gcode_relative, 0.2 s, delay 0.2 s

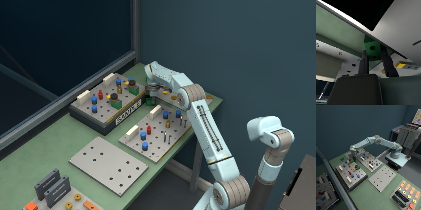R 658 -313 892, 0 -1 -100, 71 -70 0, 26. Base. Camera -135 823 2070, 42 -63 -66, -81 -58 4

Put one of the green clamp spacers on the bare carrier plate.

G91 G1 X-0.7 Y0.5 Z11.0 A0.0 B0.0 C0.0 S15.2
